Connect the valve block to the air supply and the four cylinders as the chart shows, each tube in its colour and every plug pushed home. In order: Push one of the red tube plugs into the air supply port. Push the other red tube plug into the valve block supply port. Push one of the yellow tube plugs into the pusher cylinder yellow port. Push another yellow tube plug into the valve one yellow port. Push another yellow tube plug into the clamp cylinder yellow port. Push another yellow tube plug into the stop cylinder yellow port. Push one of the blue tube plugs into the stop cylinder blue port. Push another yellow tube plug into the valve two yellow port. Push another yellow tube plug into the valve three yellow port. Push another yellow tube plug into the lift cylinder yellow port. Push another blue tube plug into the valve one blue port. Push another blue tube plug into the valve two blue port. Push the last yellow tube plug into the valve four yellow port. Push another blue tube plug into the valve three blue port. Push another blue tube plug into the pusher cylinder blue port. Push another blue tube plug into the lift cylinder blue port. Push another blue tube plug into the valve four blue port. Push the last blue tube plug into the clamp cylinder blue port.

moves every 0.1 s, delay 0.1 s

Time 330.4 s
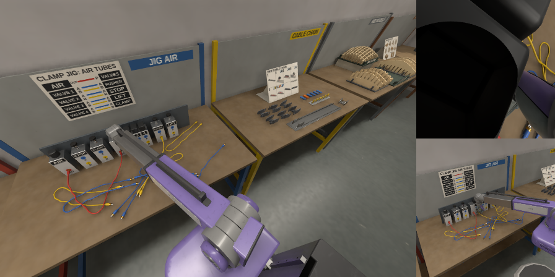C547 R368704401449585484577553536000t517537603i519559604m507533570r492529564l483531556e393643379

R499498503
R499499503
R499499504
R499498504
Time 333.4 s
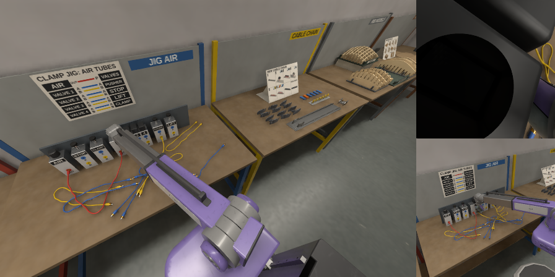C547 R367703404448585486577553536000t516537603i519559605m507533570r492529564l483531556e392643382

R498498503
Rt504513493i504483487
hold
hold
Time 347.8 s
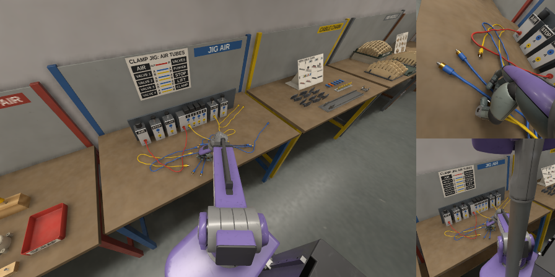C547 R495710395510599491403512522006t518530604i518565604m507536586r491531579l481532571e518650373

R501502502
R502501505
R502500507i499502502
R503500507
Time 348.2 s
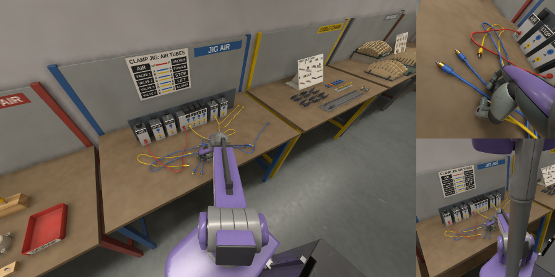C547 R496710396510599491403512522006t518530604i519565604m507536586r491531578l481532570e518650375

R504501505500500499500
R506501504i499503502
R507501504
R508500505i499502502
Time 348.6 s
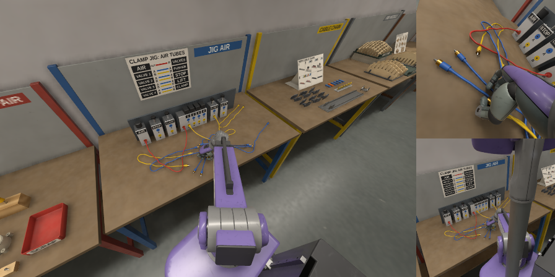C547 R497710398510599491403512522007t518530604i518567605m507536586r491531578l481532570e519650376

R507500506
R506501508
R505501510
R504501511t499499499i499500501
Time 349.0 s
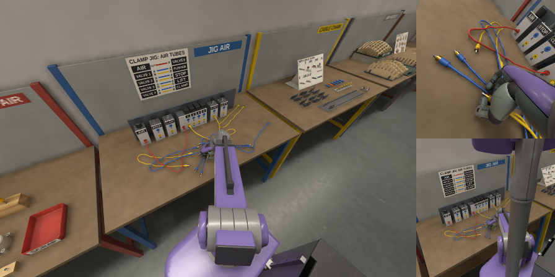C547 R499710400510599491403512522007t518530604i518567606m507536586r491531578l481532570e521650378

R504501512
R503501512
hold
hold
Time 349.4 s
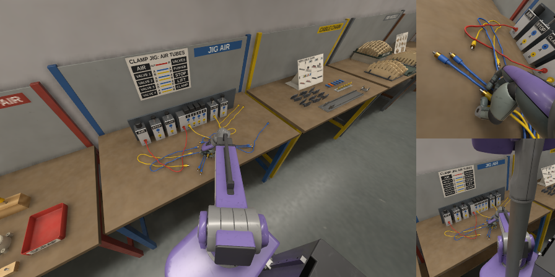C547 R500710404510599490403512522007t518529603i518566606m507536586r491531578l481532570e521650382

R501500502i499501500
Rt499500501
hold
Rt499501501
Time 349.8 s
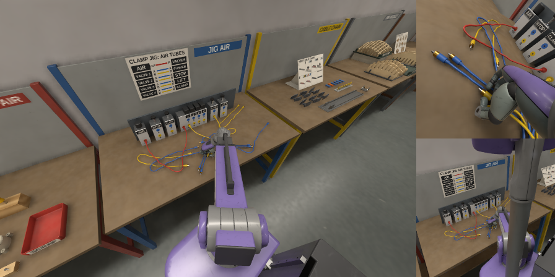C547 R500709404510599490403512522008t518529603i518567606m507536586r491531578l481532570e521650382

hold
hold
Rt499500501
Ri500500499
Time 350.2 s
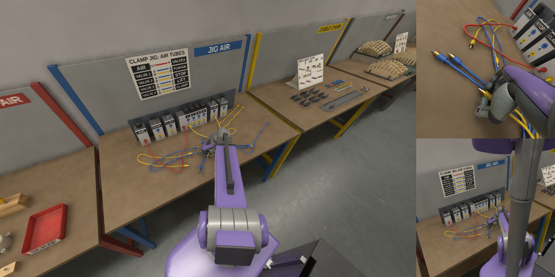C547 R500710404511599490403512522007t517530604i518567606m507536586r491531578l481532570e521650382

hold
hold
hold
R501501501t499500500
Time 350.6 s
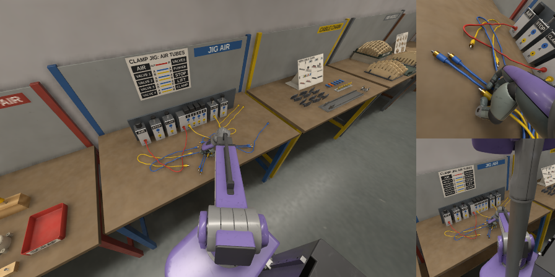C547 R500710404511599491403513522007t517530604i518566605m507536586r491531578l481532570e521650382

R501502504t500504500i501497500
R502504507t500505500i501496500
Ri501496500
R501502503i500495499
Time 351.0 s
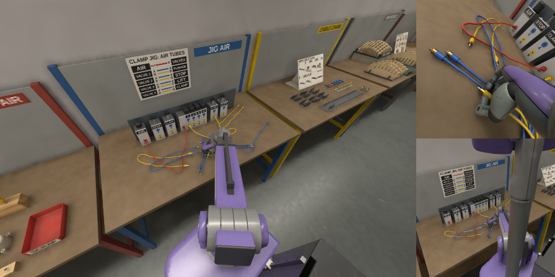C547 R500711406511599490403512522002t518533605i519563605m507536586r491531578l481532570e522651384

Rt499497499i500495499
hold
Ri501496499
Ri501496499
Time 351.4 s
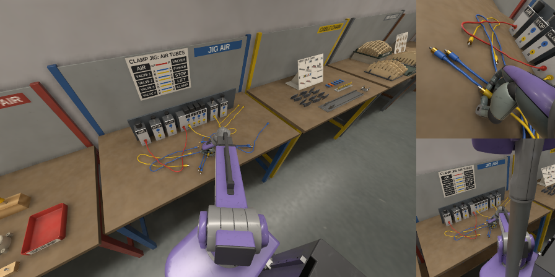C547 R500711406511599491403512522002t518531603i519559604m507536586r491531578l481532570e522651384

Ri501496499
Rt500502500i500498499
Rt500510497i501492495m500499497r500499497l501500498
Rt501516493i502487491m500498496r500499496l502499496
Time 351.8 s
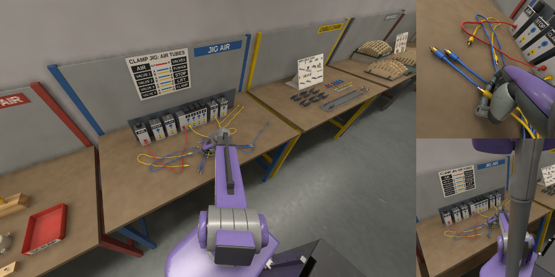C547 R500711406511599491403512522000t518532604i519556603m507536586r491531578l482532570e522651384

Rt501513494i503489492m500498496r500499496
Rt500507497i501492496m500498496r500499496l502500496
Rt500507497i501492495m500498496r500499496l502500496
Rm500499496r500499496
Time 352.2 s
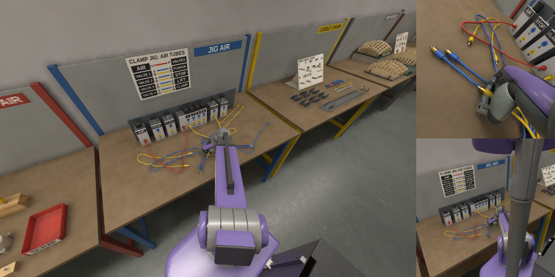C547 R501711406510599491403512522000t518535604i519557604m507534581r491530574l483531565e522651384

Rt500507496m500499496r500499496l501499496
Ri502490494m500499496r500499496l500499496
Rm500499496r500499496
Rm500499496r500499496l500500497
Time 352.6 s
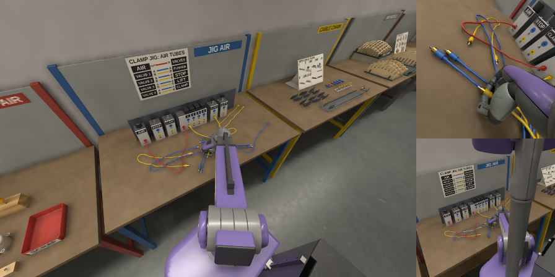C547 R500711406510599491403512522000t518535605i519557604m507532576r492529569l483530560e522651384

Rm500499496r500500496
R500496500
R500490499m500500497r500500497l500501499
R500481499
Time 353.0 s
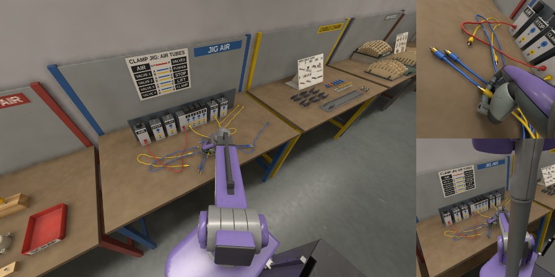C547 R500709406510599491403512522000t518535605i519557604m507532572r492528566l483531557e522650384

R500474499m500501498r500500497
R500476500
Rt500508495
R500496500t501510494i503488493r500501498
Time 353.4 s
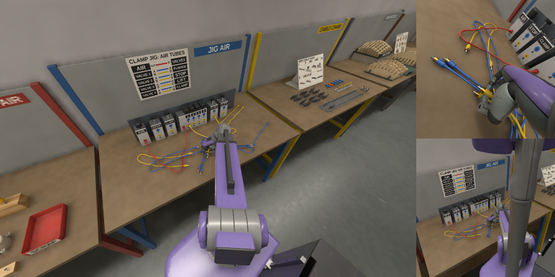C547 R500702406511599491403512522000t518535605i519557604m507532570r492528565l483531556e522644383

Rt500507495i502490494
hold
hold
hold
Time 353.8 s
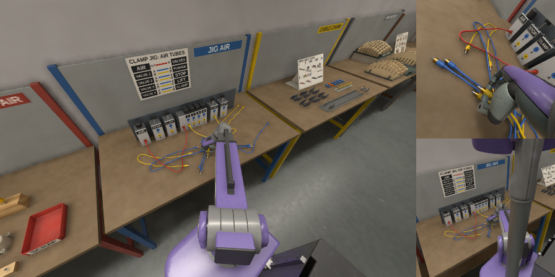C547 R500702406510599490403512522000t518535605i519557604m507533570r492529564l483531556e522644384

hold
hold
R496497501500505500500
R491495503499511500500
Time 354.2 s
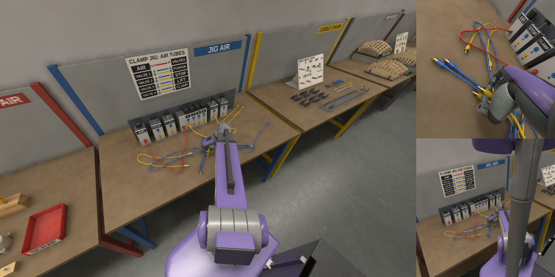C547 R500702406510599490404512524000t518535605i519557604m507533570r492529564l483531556e522643383

R486492505498518499500
R483491506498523499500
R480490507498527499500t501508495i502489494
R479490508498529499500t501509494i503488492
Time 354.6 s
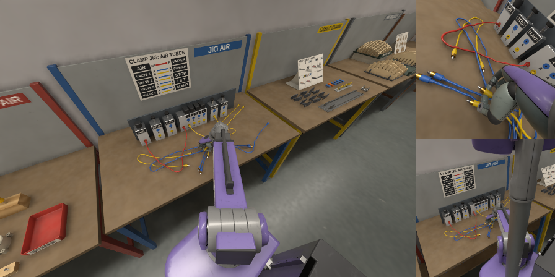C547 R494698408508598485414515548000t518535605i520557604m507533570r492529564l483531556e516641381

R478489508497529499500t501511493i502486491
R479489507497529500500t501513492i502485490
R479488507498529500500t502514491i504484489
R479488507498529500500t502516489i503483487
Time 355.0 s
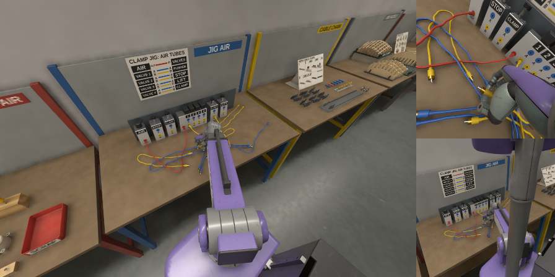C547 R486695411502598479438518576000t517536604i519557604m507533570r492529564l483531556e508637378

R478488507498529500500
R478489507498530501500
R478489507498530501500i503484488
R478489507498529502500
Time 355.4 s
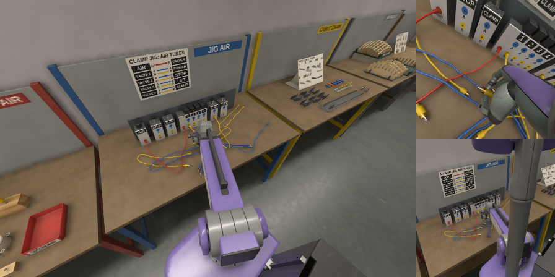C547 R478690414493597477471520593000t517536604i520556603m507533570r492529564l483531556e498633376

R478489507497529502500
R478490507498529502500
R478491507498530502500
R478493507498530502500t503514491
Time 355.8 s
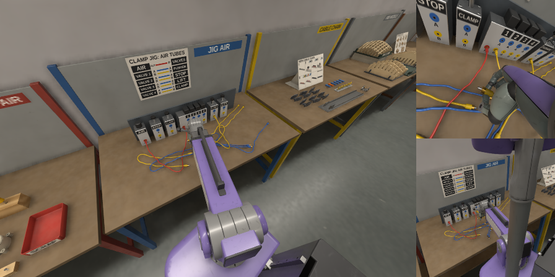C547 R469687416482596478507523597000t517537603i520556603m507533570r492529564l483531556e487630376

R478497507498529502500
R478503506498529502500
R477511506499529502500
R477517507499529503500
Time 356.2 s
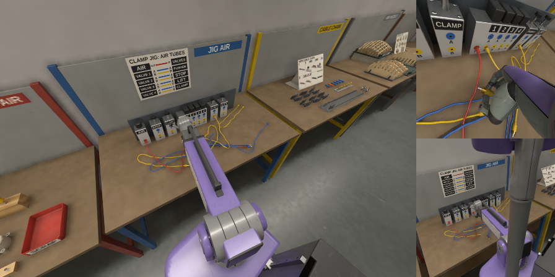C547 R460688419472595485542526587000t517537603i520556603m507533570r492529564l483531556e475631378

R477520509500529503500
R477520511500529503500
R474521519500528502500
R472521528499526502500t502513493i503488492
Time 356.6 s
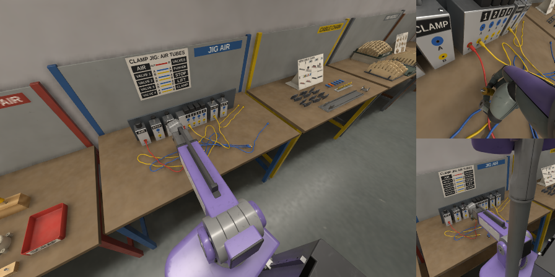C547 R451695424465594496569529566000t518541601i521550600m507533570r492529564l483531556e463638382

R472519533500521501500
R478515530500515500500i503488491
R485510522500510500500t502514491i503487489
R491506515500506500500
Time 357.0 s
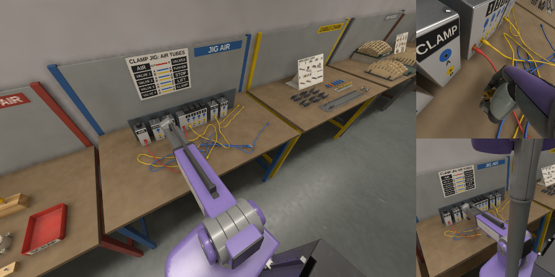C547 R442702435465593504582529549000t517542602i520550601m507533570r492529564l483531556e450643395

R495503507t502513492i503488490
Rt502508496i502492494r500500498l501500500
Rt501505497i501494495
hold
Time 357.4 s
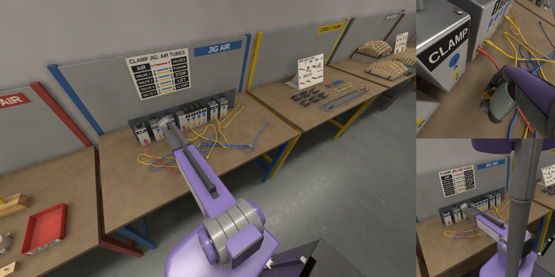C547 R440703437465593505583529547000t517541603i520550601m507533570r492529564l483531556e449644397

Rt501506497
R501499500
hold
R502498500500501501500
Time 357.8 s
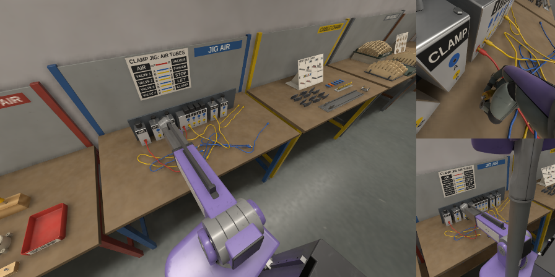C547 R440703437465593505583529547000t517541603i521550601m507533570r492529563l483531556e449644397

hold
Rl500500501
R501499500
hold
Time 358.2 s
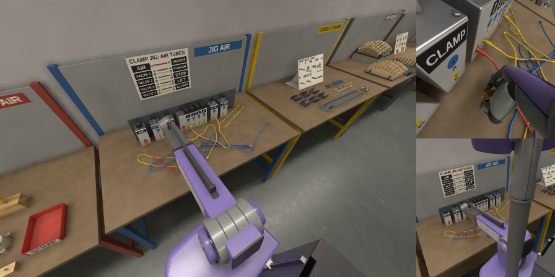C547 R441703437464593505583530546000t517541603i521550601m507533570r492529563l483531556e449644397

hold
hold
R501500499500496498500
R502501499501491497500
R502501498501485495500
